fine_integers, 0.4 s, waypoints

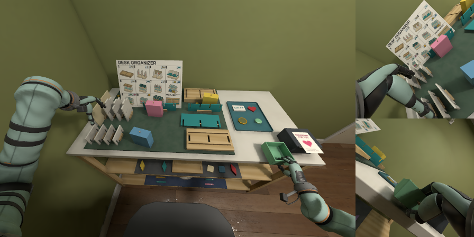R 365 -474 821, 70 -2 -71, 70 -13 70, 9, tips 13 27 103, 18 49 104, 4 49 103. L 467 358 1019, 0 0 -100, -100 0 0, 81, tips 13 10 103, 18 -89 104, 3 -89 105. Base. Camera 129 3 1386, 66 3 -75, 4 -100 0
36477,-47352,82146,18900,16433,7549,927,1255,2705,10336,1757,4906,10416,354,4880,10349,46699,35768,101941,22210,-22204,-26,8060,1270,1029,10332,1783,-8900,10427,341,-8949,10526,0,0,0

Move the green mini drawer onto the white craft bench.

36445,-47348,81360,18895,16430,7543,0,1415,3741,10078,1746,4662,10361,368,4643,10325,46684,35755,101951,22207,-22201,-21,8060,1270,1029,10332,1783,-8900,10427,341,-8949,10526,4,-18,0
